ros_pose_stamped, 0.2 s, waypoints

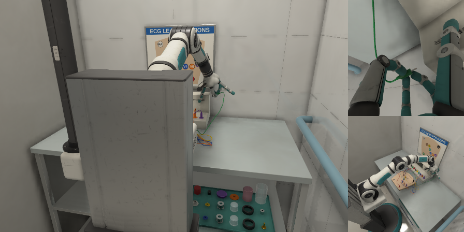R 854 -131 170, 32 -34 -88, 94 -1 35, 13, tips 0 -12 130, 107 -35 135, 11 15 136, -7 11 131, -103 -33 138. Base. Camera -580 -215 570, 91 23 -35, 23 -97 -3
pose: {position: {x: 0.8537, y: -0.1309, z: 0.1697}, orientation: {x: 0.710, y: 0.662, z: 0.002, w: 0.242}}
gripper: {position: 0.0130}
thumb: {thumb_x: 0.0000, thumb_y: -0.0120, thumb_z: 0.1296}
index: {index_x: 0.1067, index_y: -0.0348, index_z: 0.1348}
middle: {middle_x: 0.0114, middle_y: 0.0150, middle_z: 0.1362}
ring: {ring_x: -0.0071, ring_y: 0.0105, ring_z: 0.1310}
little: {little_x: -0.1026, little_y: -0.0332, little_z: 0.1381}
base: {forward: 0.0000, left: 0.0000, turn_left: 0.000}

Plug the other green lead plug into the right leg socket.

pose: {position: {x: 0.8531, y: -0.1315, z: 0.1696}, orientation: {x: 0.711, y: 0.662, z: 0.000, w: 0.239}}
gripper: {position: 0.0000}
thumb: {thumb_x: 0.0000, thumb_y: -0.0053, thumb_z: 0.1244}
index: {index_x: 0.1104, index_y: -0.0356, index_z: 0.1321}
middle: {middle_x: 0.0109, middle_y: 0.0142, middle_z: 0.1367}
ring: {ring_x: -0.0039, ring_y: 0.0015, ring_z: 0.1244}
little: {little_x: -0.1060, little_y: -0.0341, little_z: 0.1355}
base: {forward: 0.0000, left: -0.0005, turn_left: 0.000}
